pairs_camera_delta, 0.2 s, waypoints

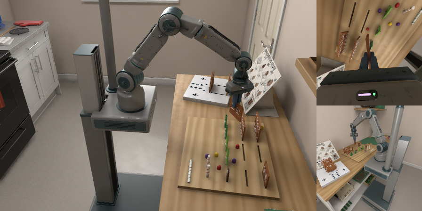R 368 -4 1366, 1 84 55, -94 19 -27, 6. Base. Camera 984, -1 -84 -55

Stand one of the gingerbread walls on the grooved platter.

position x=+2 y=-26 z=+39 rotation rx=-0.1 ry=-4.0 rz=-2.7 grip=-2 | base forward=+0 left=+0 turn_left=+0.0
